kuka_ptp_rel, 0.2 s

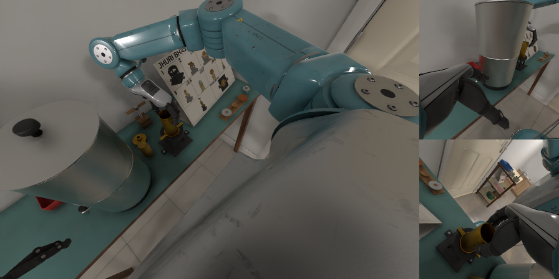R joints 100 28 -103 75 115 -109 -145, 467 -214 176, 0 1 -100, -98 -21 0, 56, tips 15 11 124, 21 82 126, 4 82 125. L joints -25 56 15 137 86 -51 16, 313 205 151, -22 -63 -74, -94 33 0, 96, tips 15 12 123, 21 -106 124, 4 -106 125. Torso joints 268. Base. Camera 129 -51 568, 35 -40 -85, -76 -65 0

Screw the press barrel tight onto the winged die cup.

R: PTP_REL {A1 -0.33, A2 1.99, A3 -0.01, A4 -1.49, A5 4.57, A6 3.71, A7 8.92}
R: GRIP(34.5)
R: SET_thumb({thumb_x 0.1, thumb_y 5.0, thumb_z 0.1})
R: SET_index({index_x 0.3, index_y -6.8, index_z 0.0})
R: SET_middle({middle_x 0.0, middle_y -7.1, middle_z 0.1})
L: PTP_REL {A1 0.04, A2 -0.08, A3 -0.28, A4 -0.29, A5 0.02, A6 0.09, A7 -0.31}
SET_torso({t1 1.4})
